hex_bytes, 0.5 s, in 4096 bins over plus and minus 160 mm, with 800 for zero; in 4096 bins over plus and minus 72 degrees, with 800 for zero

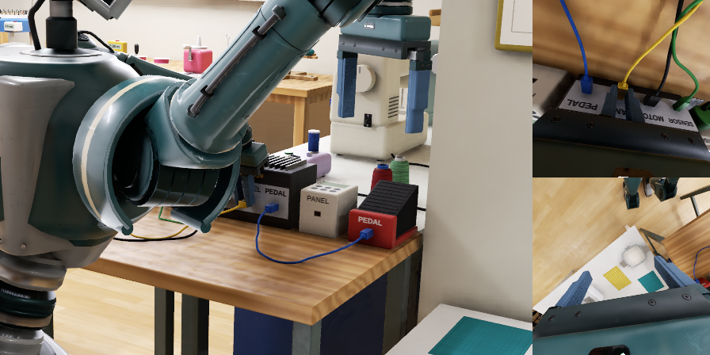R 142 168 1065, 0 100 0, -58 0 81, 110. L -28 445 1704, 16 94 29, -87 0 49, 15. Base. Camera 501, 1 23 97, 100 -3 0

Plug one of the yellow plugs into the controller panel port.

80080080080080080000080A80D7FA800800800FFF800800800
